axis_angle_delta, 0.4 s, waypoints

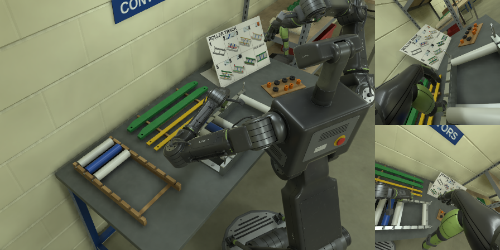R 295 -10 522, 0 0 -100, 100 0 0, 96, tips 15 -12 123, 21 106 124, 4 106 125, -13 107 122, -28 104 102. L 461 84 141, 21 -18 -96, -72 63 -27, 43, tips 15 -17 124, 24 -76 126, 6 -76 125, -10 -40 66, -21 -39 59. Base. Camera -532 752 1156, 65 -31 -70, -43 -90 0

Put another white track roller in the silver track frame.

right position: 0.1 0.0 0.0
left position: -1.1 15.5 0.0; rotation: -0.04 -0.05 1.00 18.2; gripper: 4.3; index: 0.0 0.1 0.0; ring: 0.0 0.0 0.0; little: 0.0 0.0 0.0
base: 0.0 0.0 0.0
